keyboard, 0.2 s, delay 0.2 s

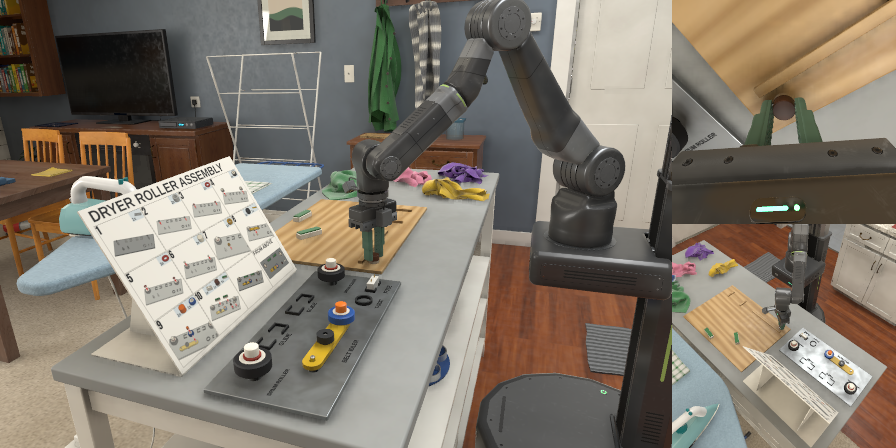R 71 451 1085, 0 100 0, 75 0 66, 23. Base. Camera 484, -1 33 94, 100 4 0

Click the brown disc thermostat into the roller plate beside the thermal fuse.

> a1 r30 s3 x23
